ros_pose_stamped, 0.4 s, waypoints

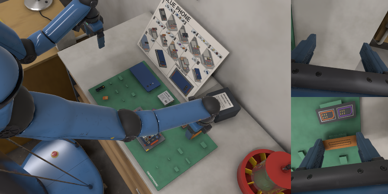R 614 -390 35, 0 1 -100, 100 -7 0, 68. L 520 215 131, 1 0 -100, 0 100 0, 94. Base. Camera 125 -563 1069, 35 36 -86, 78 -63 6
right_pose: {position: {x: 0.6140, y: -0.3899, z: 0.0352}, orientation: {x: -0.732, y: -0.681, z: -0.001, w: 0.002}}
right_gripper: {position: 0.0680}
left_pose: {position: {x: 0.5202, y: 0.2154, z: 0.1315}, orientation: {x: 0.000, y: 1.000, z: 0.001, w: 0.007}}
left_gripper: {position: 0.0940}
base: {forward: 0.0000, left: 0.0000, turn_left: 0.000}

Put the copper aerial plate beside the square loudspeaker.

right_pose: {position: {x: 0.5297, y: -0.2750, z: 0.0514}, orientation: {x: -0.732, y: -0.681, z: -0.001, w: 0.003}}
right_gripper: {position: 0.0615}
left_pose: {position: {x: 0.5200, y: 0.2155, z: 0.1316}, orientation: {x: 0.000, y: 1.000, z: 0.001, w: 0.007}}
base: {forward: 0.0002, left: 0.0000, turn_left: 0.000}
